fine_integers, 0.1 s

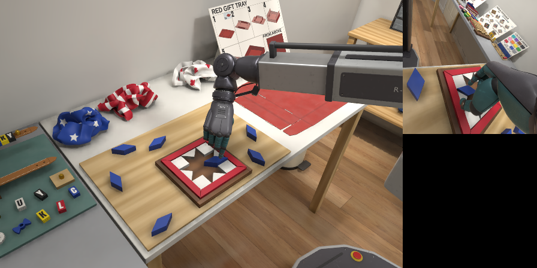R 473 386 866, -1 1 -100, -77 64 2, 19, tips 15 21 122, 15 74 123, 7 36 87, -9 31 78, -19 32 71. Base. Camera -87 800 1492, 66 -40 -64, -49 -87 4
47299,38612,86561,13394,-28368,-236,1900,1526,2108,12188,1533,7393,12294,672,3624,8685,-855,3118,7786,-1872,3191,7055,0,0,0

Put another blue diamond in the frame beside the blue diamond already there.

49489,33201,87468,10290,-29655,-223,1891,1541,2033,12190,1528,7390,12293,670,3632,8701,-858,3111,7752,-1834,3210,7100,-9,2,-1
